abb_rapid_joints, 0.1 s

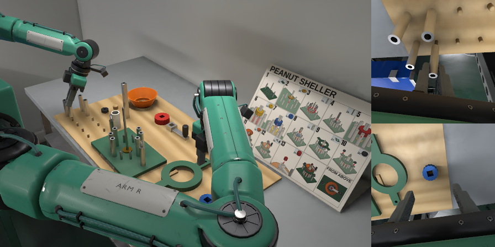R joints 90 73 -85 118 -88 94 -125, 483 -381 150, 0 0 -100, -17 -98 0, 70. L joints 97 48 -107 107 104 -100 30, 483 283 91, -39 20 -90, -46 -89 0, 14. Torso joints 624. Camera -71 -777 723, 63 55 -54, 66 -75 1
T_ROB_R: MoveAbsJ [89.5,73.3,-85.2,118.1,-88.0,93.8,-125.0], vmax, fine, tool0;
T_ROB_R: g_MoveTo 70.0;
T_ROB_L: MoveAbsJ [96.6,48.3,-106.8,106.6,103.7,-99.7,29.5], vmax, fine, tool0;
T_ROB_L: g_MoveTo 14.3;
Set_torso [624.0];

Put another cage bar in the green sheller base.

T_ROB_L: MoveAbsJ [99.4,48.5,-104.7,107.0,106.6,-103.3,30.2], vmax, fine, tool0;
T_ROB_L: g_MoveTo 10.6;
